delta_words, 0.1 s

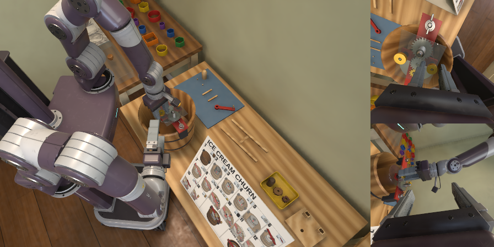R -139 686 383, 3 0 100, 0 -100 0, 94. L -155 814 543, -1 100 0, -72 -1 -69, 35. Base. Camera 1078, -6 86 51, 100 8 0

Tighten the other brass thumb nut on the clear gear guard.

R right 0 L right 0 cw 1 close 35 B500500500
